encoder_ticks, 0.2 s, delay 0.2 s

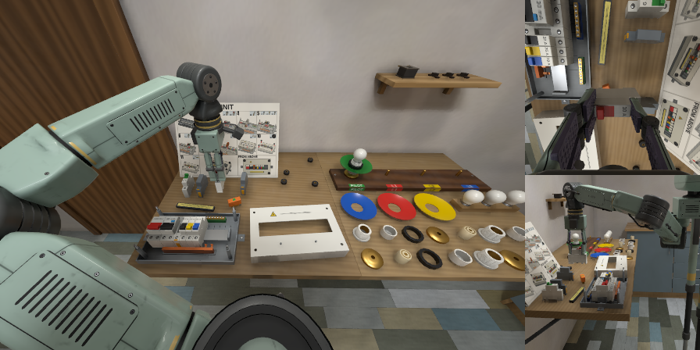R joints -76 112 73 106 65 98 54, 650 135 167, 1 0 -100, 100 1 1, 44. Torso joints 579. Base. Head 0 42. Camera 239 0 515, 74 0 -67, 0 -100 0
1187,3321,2882,3249,2783,3168,2667,44,579,0,0,2048,2049,2526

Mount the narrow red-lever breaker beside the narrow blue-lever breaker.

1034,3296,2798,3401,2742,3184,2656,35,579,0,0,2048,2048,2526
